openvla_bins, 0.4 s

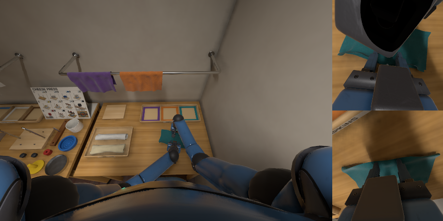R 87 196 959, 1 60 80, 98 15 -12, 50. L 69 264 901, 12 -6 99, 98 15 -11, 51. Base. Camera 903, 0 -59 -80

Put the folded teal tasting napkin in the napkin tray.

130 130 130 129 128 128 109 130 131 130 129 128 128 111 128 128 128
